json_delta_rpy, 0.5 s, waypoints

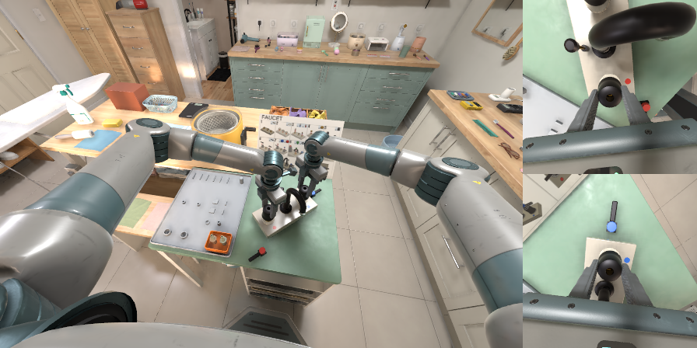R 661 -87 109, -1 0 -100, -73 -68 0, 47. L 534 54 110, 0 0 -100, -74 -68 0, 47. Base. Head 10 48. Camera 136 13 776, 65 12 -75, 17 -98 0

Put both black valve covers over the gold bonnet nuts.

{"right": {"position": {"x": 0.0, "y": 0.9, "z": -10.1}, "rotation": {"roll": 0.0, "pitch": -0.2, "yaw": 0.0}, "grip": 0.29}, "left": {"position": {"x": 0.1, "y": -0.2, "z": -10.0}, "rotation": {"roll": -0.1, "pitch": -0.2, "yaw": 0.0}, "grip": 0.28}, "base": {"forward": 0.2, "left": 0.1, "turn_left": -0.1}}
